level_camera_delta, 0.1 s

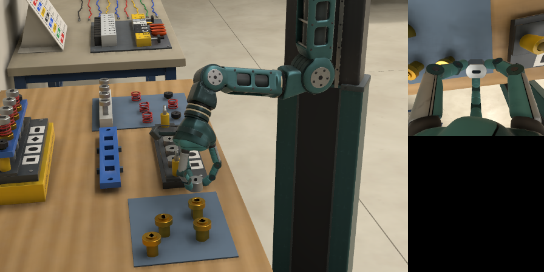R -31 722 1400, 0 100 0, 52 0 85, 35, tips 0 -26 152, 24 14 152, -20 12 152. Base. Camera 1627, -1 40 92, 100 1 0

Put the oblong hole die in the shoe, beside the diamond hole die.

R498442508500500500485t500509497i490493496m510493496 B500500500
